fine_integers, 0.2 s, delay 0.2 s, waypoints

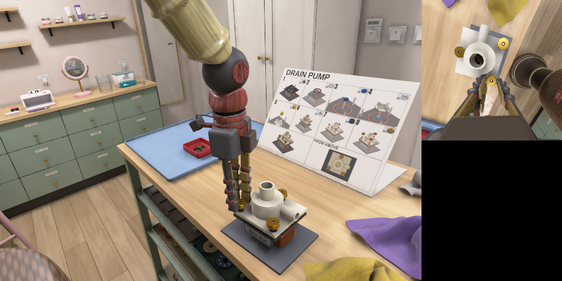R 530 -19 98, 1 0 -100, -94 -35 -1, 26. Camera 209 -385 466, 54 73 -42, 77 -63 -11
52963,-1949,9817,-25719,17895,-121,2604

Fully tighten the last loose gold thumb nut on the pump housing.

52658,-2340,9808,-30996,5295,-112,3211
